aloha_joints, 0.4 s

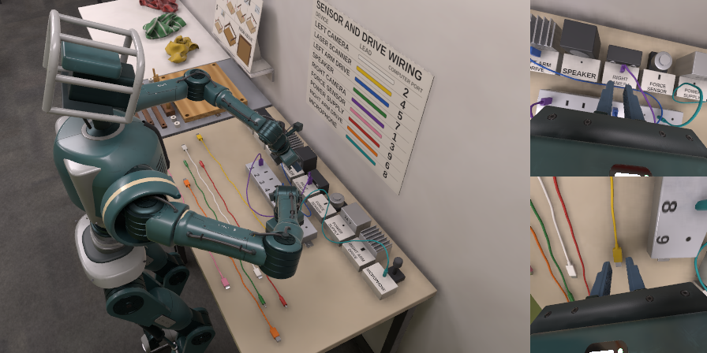R joints 81 45 -107 103 79 -70 -39, 424 -204 52, -2 -1 -100, 98 17 -2, 25. L joints 84 11 -99 78 57 -71 73, 587 7 140, 49 1 -87, -4 -100 -3, 18. Torso joints 438. Base. Camera -12 -936 1167, 33 64 -70, 89 -46 0
[1.468, 0.198, -1.720, 1.368, 1.003, -1.230, 1.272, 0.16, 1.415, 0.790, -1.866, 1.803, 1.372, -1.230, -0.682, 0.23, 0.438, 0.000, 0.000, 0.000]

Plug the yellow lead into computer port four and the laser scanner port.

[1.588, 0.414, -1.736, 1.573, 1.268, -1.450, 0.833, 0.16, 1.418, 0.792, -1.865, 1.806, 1.374, -1.233, -0.681, 0.23, 0.436, 0.000, 0.000, 0.000]
